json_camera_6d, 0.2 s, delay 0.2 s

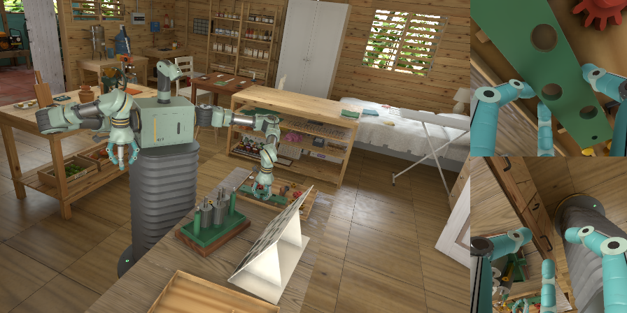R -425 23 1195, -10 90 43, -22 -44 87, 46, tips 0 -31 147, 27 16 147, -27 15 146. L 141 204 1652, -9 88 48, 42 -40 82, 47, tips 0 50 146, 12 -17 142, -18 -17 143. Base. Camera 910, 10 -90 -43
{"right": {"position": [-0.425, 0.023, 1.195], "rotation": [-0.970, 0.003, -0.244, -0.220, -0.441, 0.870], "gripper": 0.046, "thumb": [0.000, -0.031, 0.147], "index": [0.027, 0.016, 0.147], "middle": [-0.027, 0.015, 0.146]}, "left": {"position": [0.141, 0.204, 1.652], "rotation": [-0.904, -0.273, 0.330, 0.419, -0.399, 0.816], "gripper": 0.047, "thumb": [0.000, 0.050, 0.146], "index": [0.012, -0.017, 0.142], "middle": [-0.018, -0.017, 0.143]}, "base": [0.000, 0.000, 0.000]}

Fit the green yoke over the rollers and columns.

{"right": {"position": [-0.425, 0.022, 1.196], "rotation": [-0.970, 0.003, -0.244, -0.220, -0.441, 0.870], "gripper": 0.046, "thumb": [0.000, -0.031, 0.147], "index": [0.027, 0.016, 0.147], "middle": [-0.027, 0.016, 0.146]}, "left": {"position": [0.138, 0.160, 1.616], "rotation": [-0.795, -0.339, 0.502, 0.601, -0.336, 0.725], "gripper": 0.033, "thumb": [0.000, 0.008, 0.133], "index": [0.011, 0.014, 0.133], "middle": [-0.018, 0.010, 0.135]}, "base": [0.000, 0.000, 0.000]}
